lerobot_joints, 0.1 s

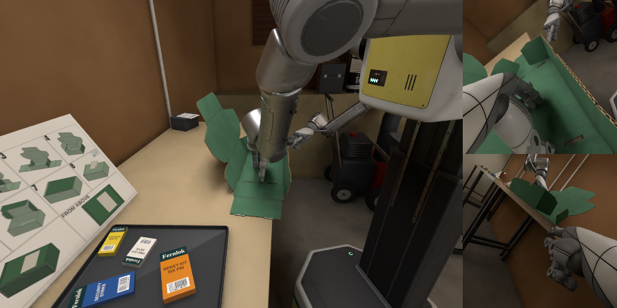R joints -56 30 7 96 -41 48 53, 158 -426 768, 43 23 -87, 77 42 49, 0, tips 31 105 101, 29 150 110, 6 37 82, -11 34 77. L joints 94 21 -127 103 16 1 61, 431 -122 868, 1 -1 -100, 29 96 -1, 68, tips 12 -9 134, 25 -93 135, 6 -93 135, -11 -93 132. Torso joints 786. Camera 636 527 1263, -14 -89 -43, -98 17 -4
{"right_j1.pos": -55.9, "right_j2.pos": 30.1, "right_j3.pos": 7.5, "right_j4.pos": 96.4, "right_j5.pos": -41.4, "right_j6.pos": 47.8, "right_j7.pos": 53.1, "right_grip.pos": 0, "right_thumb_x.pos": 30.5, "right_thumb_y.pos": 105.0, "right_thumb_z.pos": 100.6, "right_index_x.pos": 28.6, "right_index_y.pos": 150.4, "right_index_z.pos": 110.2, "right_middle_x.pos": 5.6, "right_middle_y.pos": 37.1, "right_middle_z.pos": 82.3, "right_ring_x.pos": -10.7, "right_ring_y.pos": 33.8, "right_ring_z.pos": 76.7, "left_j1.pos": 94.1, "left_j2.pos": 20.6, "left_j3.pos": -126.8, "left_j4.pos": 103.5, "left_j5.pos": 16.5, "left_j6.pos": 1.3, "left_j7.pos": 61.1, "left_grip.pos": 66, "left_thumb_x.pos": 11.8, "left_thumb_y.pos": -9.0, "left_thumb_z.pos": 133.8, "left_index_x.pos": 24.9, "left_index_y.pos": -93.1, "left_index_z.pos": 135.0, "left_middle_x.pos": 6.4, "left_middle_y.pos": -93.2, "left_middle_z.pos": 135.0, "left_ring_x.pos": -11.1, "left_ring_y.pos": -93.5, "left_ring_z.pos": 131.6, "t1.pos": 786.4}

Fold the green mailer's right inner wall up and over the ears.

{"right_j1.pos": -56.0, "right_j2.pos": 30.4, "right_j3.pos": 7.5, "right_j4.pos": 96.5, "right_j5.pos": -41.4, "right_j6.pos": 47.6, "right_j7.pos": 53.3, "right_grip.pos": 0, "right_thumb_x.pos": 30.8, "right_thumb_y.pos": 105.0, "right_thumb_z.pos": 100.7, "right_index_x.pos": 27.9, "right_index_y.pos": 150.3, "right_index_z.pos": 110.3, "right_middle_x.pos": 5.6, "right_middle_y.pos": 37.2, "right_middle_z.pos": 82.3, "right_ring_x.pos": -10.8, "right_ring_y.pos": 34.1, "right_ring_z.pos": 77.4, "left_j1.pos": 93.6, "left_j2.pos": 19.9, "left_j3.pos": -127.3, "left_j4.pos": 102.6, "left_j5.pos": 16.8, "left_j6.pos": 1.5, "left_j7.pos": 61.1, "left_grip.pos": 67, "left_thumb_x.pos": 11.8, "left_thumb_y.pos": -10.2, "left_thumb_z.pos": 134.0, "left_index_x.pos": 24.8, "left_index_y.pos": -93.1, "left_index_z.pos": 134.9, "left_middle_x.pos": 5.5, "left_middle_y.pos": -98.7, "left_middle_z.pos": 136.7, "left_ring_x.pos": -11.1, "left_ring_y.pos": -93.8, "left_ring_z.pos": 131.6, "t1.pos": 785.6}
